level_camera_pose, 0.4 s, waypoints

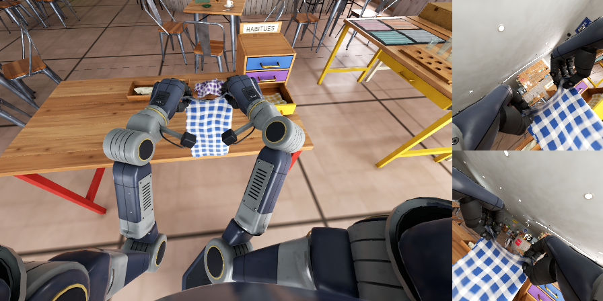R 5 317 425, -32 67 67, -29 -74 61, 0, tips 17 47 121, 23 59 126, 5 59 126, -13 52 122, -27 54 109. L -113 316 414, 19 67 72, -17 74 -65, 0, tips 16 -44 122, 19 -56 126, 4 -53 124, -12 -48 121, -27 -49 110. Base. Head -6 54. Camera 662, 0 81 58, 100 0 0
R501579356468567567471426561000t500500500i500500500m500500500r500500500l500500500 L472579354519567572483574435000t500500500i500500500m500500500r500500500l500500500 B500500500 E500500

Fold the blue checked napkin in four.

Rt502519491i497482493m500490496 L472579353t502477488i501521491m500506497
